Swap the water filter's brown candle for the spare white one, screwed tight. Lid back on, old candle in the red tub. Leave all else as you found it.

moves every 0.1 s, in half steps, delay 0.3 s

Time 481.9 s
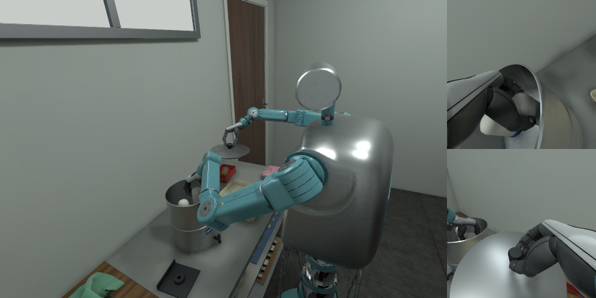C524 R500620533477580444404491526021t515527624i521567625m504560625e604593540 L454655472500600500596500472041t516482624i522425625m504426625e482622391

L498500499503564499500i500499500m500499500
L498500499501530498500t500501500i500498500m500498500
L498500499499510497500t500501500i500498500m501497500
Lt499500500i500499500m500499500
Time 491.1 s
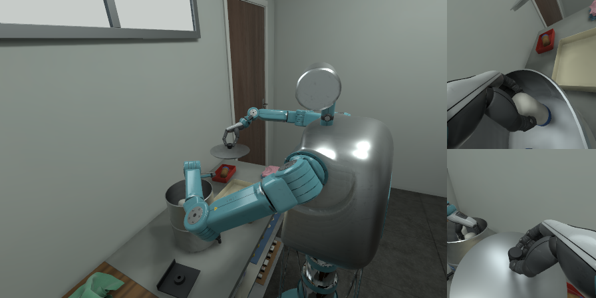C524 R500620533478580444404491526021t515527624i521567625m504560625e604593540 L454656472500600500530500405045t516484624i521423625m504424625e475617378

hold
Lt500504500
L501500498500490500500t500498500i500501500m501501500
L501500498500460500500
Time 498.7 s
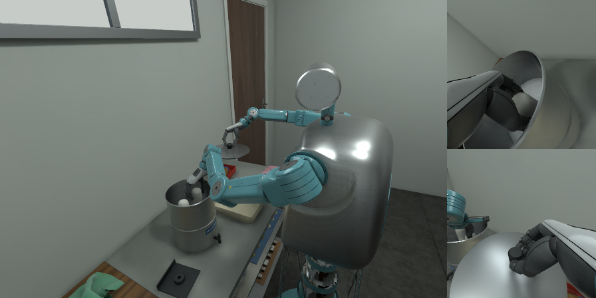C524 R500620533478580444404491526021t515527624i521567625m504560625e604593540 L454656472500600500584500555045t515484625i521424626m504425626e493617415

L501500498500602500500
L500500500501590498500t501473494i499518496m500510498
L500498500501574498500t499474494
L500498500501558498500e477490453
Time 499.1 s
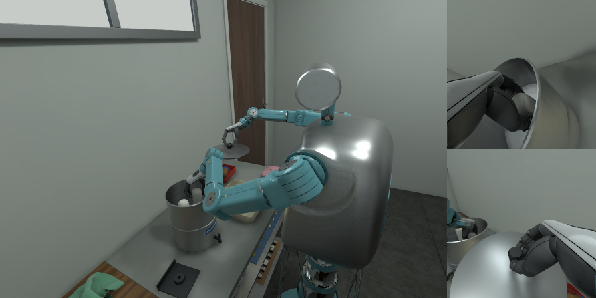C524 R500620533478580444404491526021t515527624i521567625m504560625e604593540 L454656472500600500600501505042t516482624i522425625m504426625e486621401

L502500501502536501500t496474494
L501500503502516501500
Lt494474493
hold
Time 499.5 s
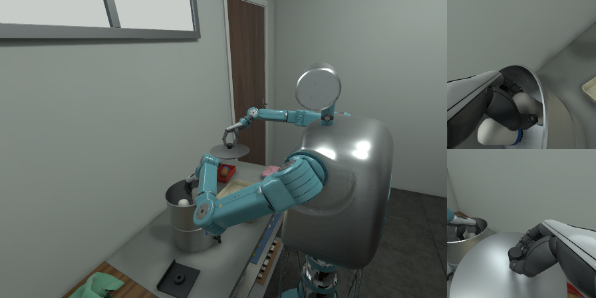C524 R500620533478580444404491526021t515527624i521567625m504560625e604593540 L454656472500600500587500452040t520482624i521425625m503427625e480621388

Lt492475493
Lt495483497i500512498m501505499
L502500501500498500500t499496500i500503500m500501500
L502500501500496500500t500501500i500499500m500499500
L501500503500494500500t500501500i500499500m500499500
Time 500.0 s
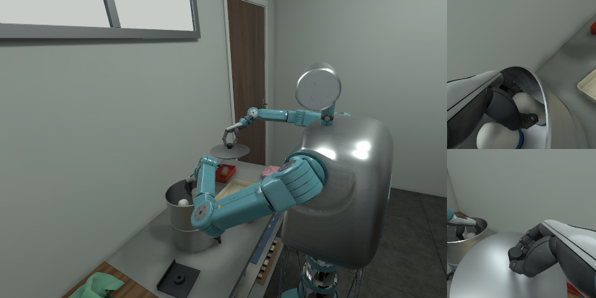C524 R500620533478580444404491526021t515527624i521567625m504560625e604593540 L454656472500600500584500446040t521481624i520425625m503427625e479621386

L501492503t500502500i500498500m500498500
L500468500500504500500t500502500i500498500m500498500
L500442500500510500500t499506500i500494500m501492500
L499424497t497509500i500491500m501488499
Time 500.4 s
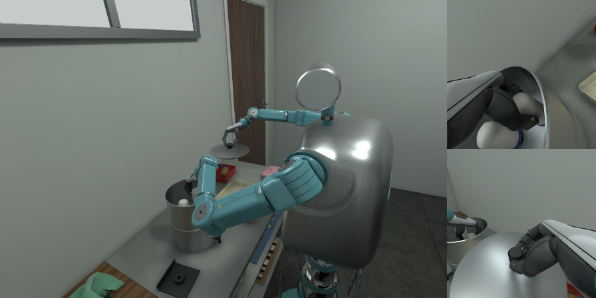C524 R500620533478580444404491526021t515527624i521567625m504560625e604593540 L454656472500600500586500449044t521484625i520423626m502426626e479621387

L495422488499504502500t496507500i500493500m501491500
L488430467501506509500t496504500
L479442441501512515500m501500500e476476438
L472456416502516520500t498500500e478480405
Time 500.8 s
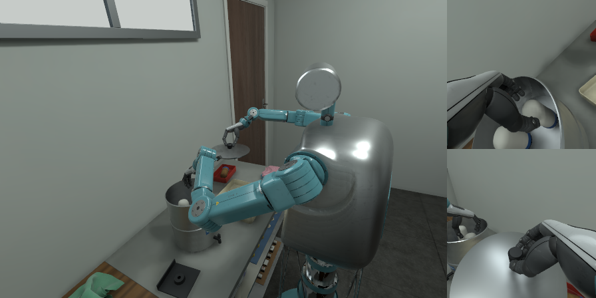C524 R500620533478580444404491526021t515527624i521567625m504560625e604593540 L454643472499600500584501445059t519490625i521416626m503416625e477617387

L468468404501518523500
L465474399502520526500i501500500
L465474399502520526500
L465474399502520526500
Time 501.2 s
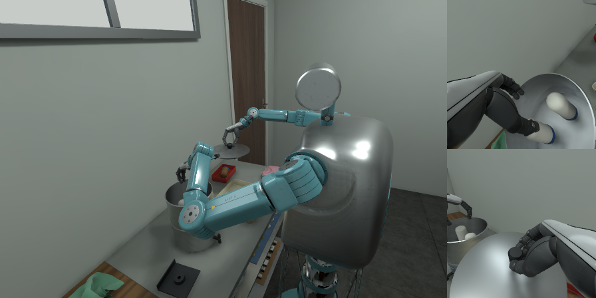C524 R500620533478580444404491526021t515527624i521567625m504560625e604593540 L449632458487599502577512438063t516492625i521414626m504414625e473612375

L465474399503520524500
L465474399503520524500
L465476399502520526500
L467476406503518524500
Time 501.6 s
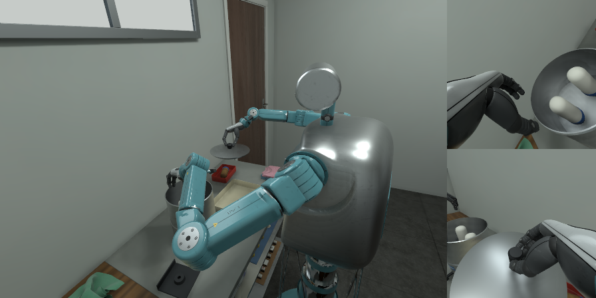C524 R500620533478580444404491526021t515527624i521567625m504560625e604593540 L441626437469595508564527428063t515492625i521414626m504414625e474608348

Rt501509498i499494499 L470478415502516521500
L477482434501514517500
L483488455501510511500
L492496479
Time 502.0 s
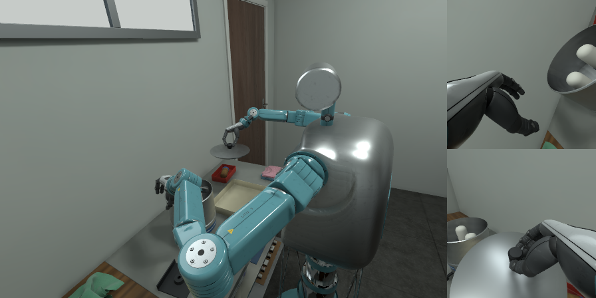C524 R500620533477580444404491526021t515527624i521567625m504560625e604593540 L433621416454587515547538420063t515492625i521414626m504414625e484592322

L498500493
hold
hold
R484498478500504500500
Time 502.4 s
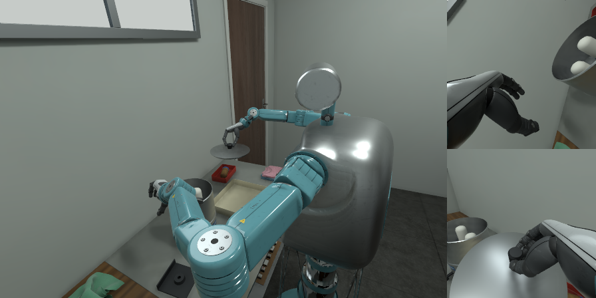C524 R500620533478580444404491526021t515527624i521567626m504560625e604593540 L430619408449584518539541418063t515492625i521414626m504414625e492579313

R468498454500510500500
R455498431503514499500
R446498420503516499500
R443498417500518500500
R443498417500520500500
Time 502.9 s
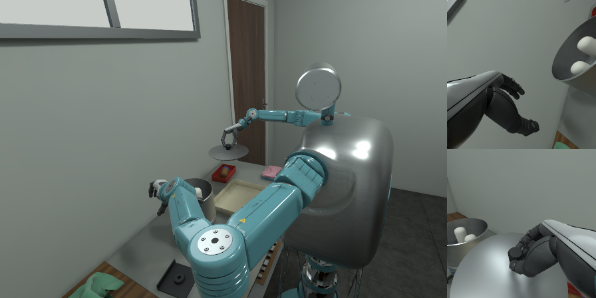C524 R496620528476580445405491529021t515527624i521567626m504560625e602593540 L430618408449584518540541418063t515492625i521414626m504414625e492579313

R443498415501518498500e436488482
R441498414501518498500e430492476
R441498416502520501500e426500468
R443500417502520501500e422506461
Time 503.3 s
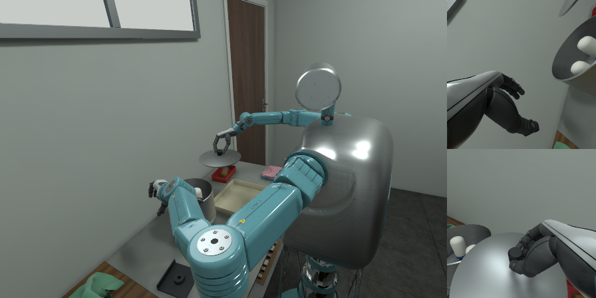C524 R484620512470581450409492541021t515527624i521567626m504560625e593591538 L430618408449584518540541418063t515492625i521414626m504414625e492579313

R443498417500518500500e422504454
R443498417500518500500e419504445
R441498416503518499500e418502434
R443500415503518499500e421500426
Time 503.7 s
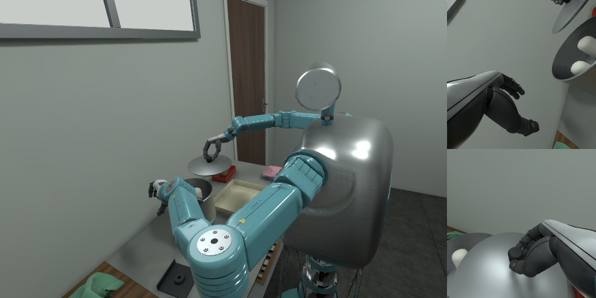C524 R472620494464582455415492553021t515527624i521567626m504560625e577590531 L430618408449584518540541418063t515492625i521414626m504414625e492579313

R444502417500518500500e426498422
R446508424500518500500e437500421
R460524441502514501500e452508432
R475540461502508501500e471508453
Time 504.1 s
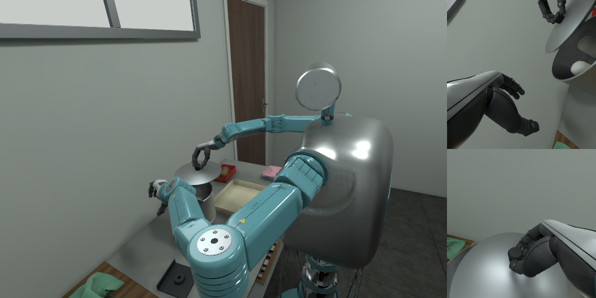C524 R459620476459583461423492563021t515527624i521567626m504560625e560591518 L430618408449584518540541418063t515492625i521414626m504414625e492579313

R488546484500504500500e486502477
R497538497e496504492
R500522500 L500500500
hold
